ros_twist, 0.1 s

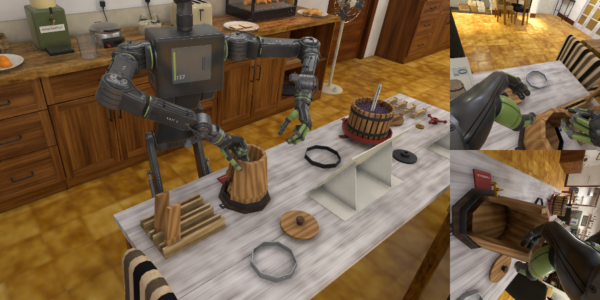R 458 59 931, 61 34 -71, -64 74 -19, 32, tips 15 24 125, 22 71 124, 4 70 122, -10 40 66, -21 39 60. L 476 222 1031, 2 -70 -71, -98 -13 11, 35, tips 15 -22 124, 24 -72 125, 6 -71 125, -10 -40 66, -21 -39 60. Base. Camera 1362 -444 1679, -75 36 -55, 41 91 4

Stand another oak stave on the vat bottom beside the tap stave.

right_twist: {linear: {x: 0.000, y: 0.000, z: 0.000}, angular: {x: 0.00, y: 0.00, z: 0.00}}
right_gripper: {position: 0.034}
right_thumb: {thumb_x: 0.000, thumb_y: 0.000, thumb_z: 0.000}
right_index: {index_x: 0.002, index_y: -0.017, index_z: -0.002}
right_middle: {middle_x: 0.003, middle_y: -0.015, middle_z: -0.006}
right_ring: {ring_x: 0.000, ring_y: 0.000, ring_z: 0.000}
right_little: {little_x: 0.000, little_y: 0.000, little_z: 0.000}
left_twist: {linear: {x: 0.000, y: 0.000, z: 0.000}, angular: {x: 0.00, y: 0.00, z: 0.00}}
left_gripper: {position: 0.034}
left_thumb: {thumb_x: 0.000, thumb_y: 0.000, thumb_z: 0.000}
left_index: {index_x: 0.000, index_y: 0.000, index_z: 0.000}
left_middle: {middle_x: 0.000, middle_y: 0.000, middle_z: 0.000}
left_ring: {ring_x: 0.000, ring_y: 0.000, ring_z: 0.000}
left_little: {little_x: 0.000, little_y: 0.000, little_z: 0.000}
cmd_vel: {linear: {x: 0.000, y: 0.000}, angular: {z: 0.00}}
